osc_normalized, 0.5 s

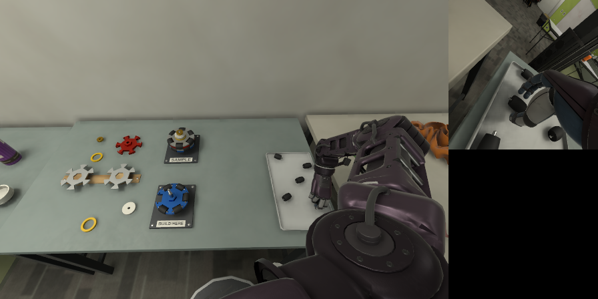R 208 -500 26, 0 0 -100, -77 64 0, 37, tips 13 14 105, 20 64 106, 5 64 105, -9 34 55, -18 33 50. Base. Head -31 50. Camera 117 -43 690, 55 -33 -77, -51 -86 0

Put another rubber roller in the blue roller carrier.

[-0.002, -0.002, -0.020, 0.000, 0.000, 0.000, 0.32, 0.000, 0.035, 0.000, 0.003, -0.039, 0.000, 0.000, -0.032, 0.000, 0.000, 0.000, 0.000, 0.000, 0.000, 0.000, 0.000, 0.000, 0.000, 0.000, 0.000]
